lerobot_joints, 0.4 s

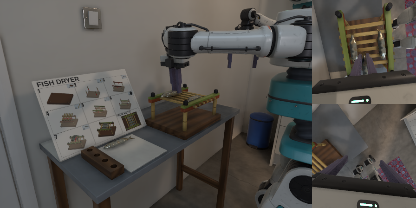R joints 101 66 -77 126 -72 106 -68, 340 -272 263, 0 0 -100, -77 -64 0, 128. L joints 89 29 -84 83 95 -89 -40, 518 105 174, -2 -17 -99, -100 7 1, 17. Torso joints 378. Base. Camera 6 910 412, 59 -74 -31, -78 -62 0
{"right_j1.pos": 101.2, "right_j2.pos": 66.5, "right_j3.pos": -77.2, "right_j4.pos": 125.7, "right_j5.pos": -72.5, "right_j6.pos": 105.6, "right_j7.pos": -67.8, "right_grip.pos": 100, "left_j1.pos": 89.0, "left_j2.pos": 29.4, "left_j3.pos": -83.5, "left_j4.pos": 83.2, "left_j5.pos": 94.9, "left_j6.pos": -88.7, "left_j7.pos": -39.9, "left_grip.pos": 13, "t1.pos": 377.9, "forward.pos": 0.0, "left.pos": 0.0, "turn_left.pos": 0.0}

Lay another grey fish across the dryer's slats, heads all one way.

{"right_j1.pos": 101.2, "right_j2.pos": 66.4, "right_j3.pos": -77.3, "right_j4.pos": 125.7, "right_j5.pos": -72.4, "right_j6.pos": 105.6, "right_j7.pos": -67.7, "right_grip.pos": 100, "left_j1.pos": 88.3, "left_j2.pos": 18.1, "left_j3.pos": -83.2, "left_j4.pos": 78.4, "left_j5.pos": 92.8, "left_j6.pos": -87.6, "left_j7.pos": -34.3, "left_grip.pos": 10, "t1.pos": 378.2, "forward.pos": 0.0, "left.pos": -0.1, "turn_left.pos": 0.0}
